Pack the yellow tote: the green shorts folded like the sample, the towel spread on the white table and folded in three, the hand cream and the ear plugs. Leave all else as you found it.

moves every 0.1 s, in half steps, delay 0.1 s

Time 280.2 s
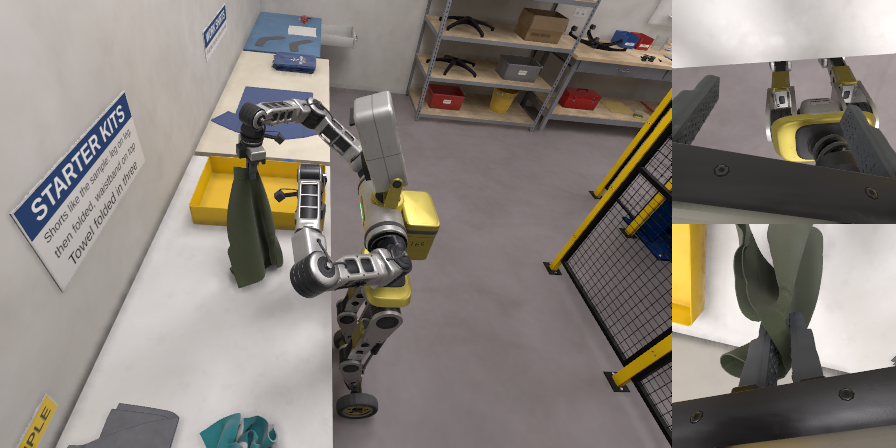C543 R450682497491600503546507412011e496650550 L500698449502600501529499596103e505658378

R491470499501520510500 L485504491504508509496
R492472502501522510500 L482506491504508509500
R492476502499522509500 L482506491505508510500
R492480502499524506500 L481504493505508510500
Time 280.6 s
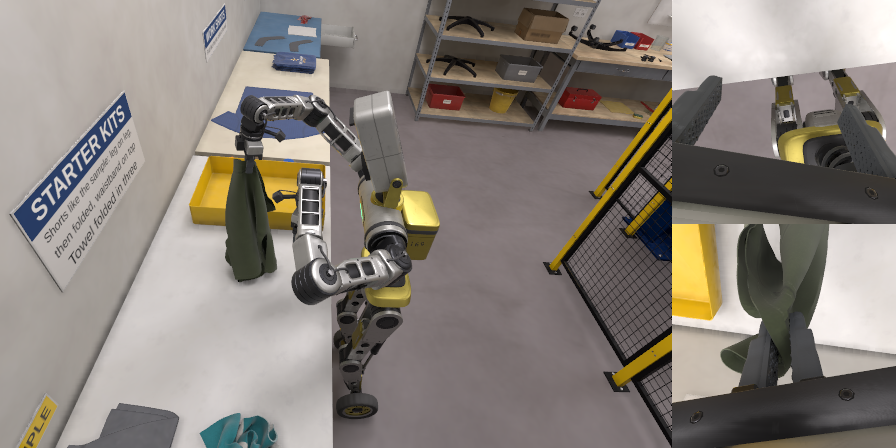C543 R449676497484599505532510406011e498647548 L496699447495600504535498594099e507660374

R492484502497526505500 L481504493504508512496
R493486503494526506500 L481506493504508512500
R493486503493526507500 L481506493504508512500
R493484503493528507500 L480506495506510513500
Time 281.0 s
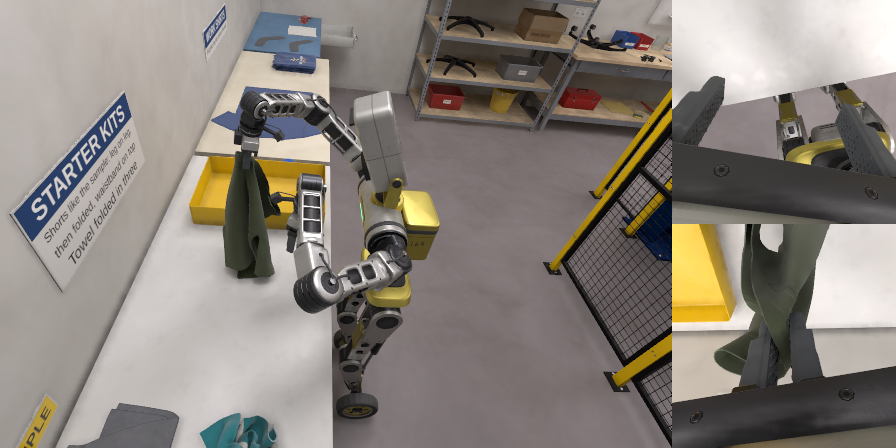C543 R447673497481598505513508401011e499645548 L492701445487599508541498591095e508663371

R492486502491528506500 L478506494506510513497
R492488502490530508500 L478508494506508513507
R491488504490530508500 L479506496506508513500
R491486504489532510500 L479506499506510513500
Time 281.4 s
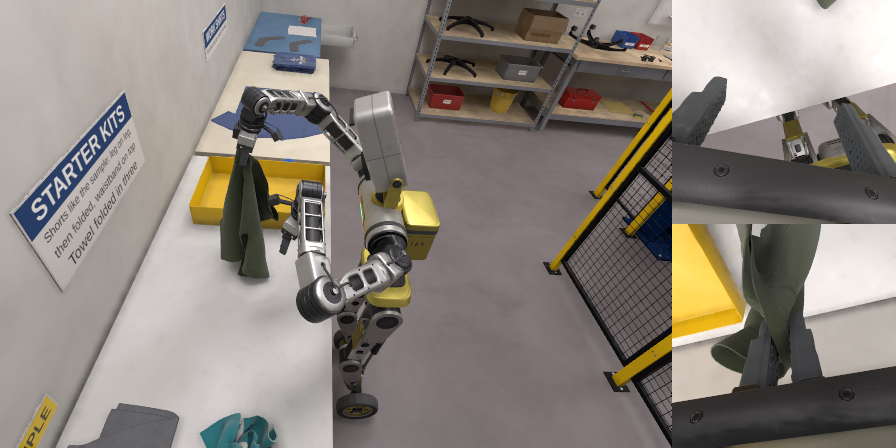C543 R445671498477597504491501400009e500644548 L487702444478597513547499588092e510666367

R491488504489532510500 L479506499506510513500
R491490504489532510500 L479508499504508512500
R491490504488532509500 L478506501506508513503
R491492504488532509500 L478508501507510511500
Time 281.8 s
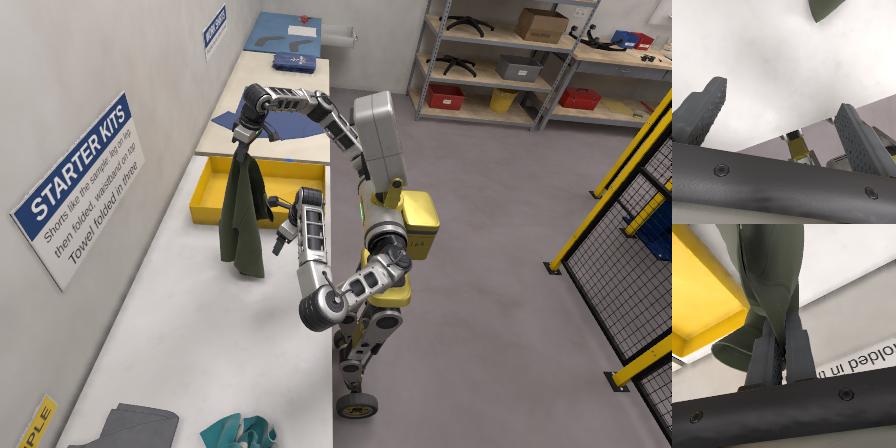C543 R443668498471596502467492406005e501643550 L483703444470594518553500585095e512670364

R492492502488532512500 L480508502507508511495
R492494502488532512500 L479508504506508513500e510510487
R493494503488532509500 L478506505506508513500
R493496503489532507500e510492504 L480506506507510511500
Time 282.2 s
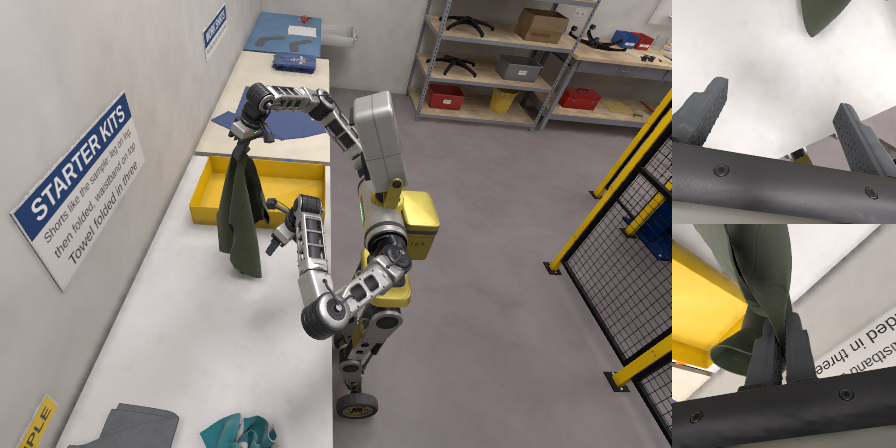C543 R441667499464593501447480417005e503642551 L478705444463590525558501581090e514673362

R492498502489532507500 L480508506508510510500
R493498500488530509500 L479508504510508511500
R495498501488528509500 L478508505510508511500
R495498501487528506500 L481508507508508510500
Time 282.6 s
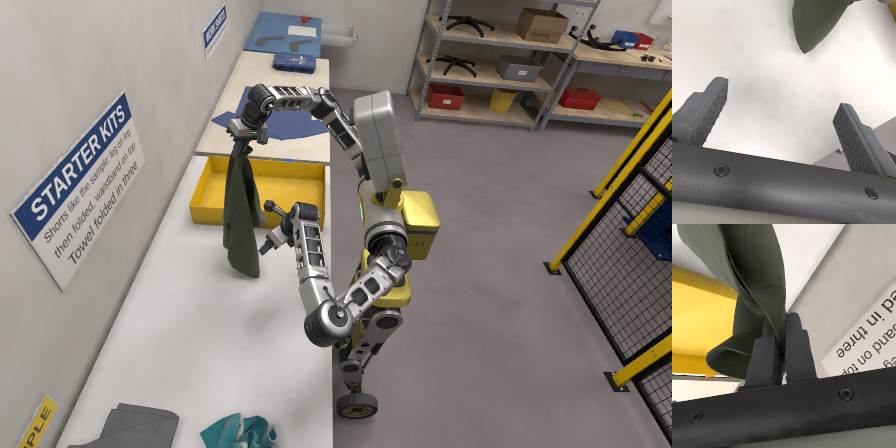C543 R439667499459591501431470434005e504641552 L474707445458585533564501577090e515677359

R495498501487528506500 L480508506508508510500
R493498500487526506500 L480508506509508508500
R496498500485526505500 L480506506509508508500
R496498500485524505500 L481506507509508508500
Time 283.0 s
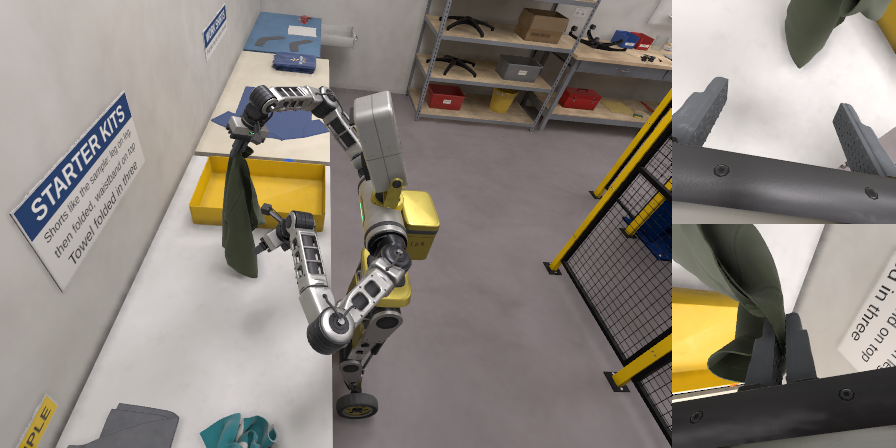C543 R438667499455589501421461452005e504641553 L469708447455580541568501573090e517680357

R495498501487524506500 L483508508509508508500
R495498501487524506500 L483508508509508508500
R496498500487522506500 L483506508507506507500
R497498498488520504500 L483506508507506507500
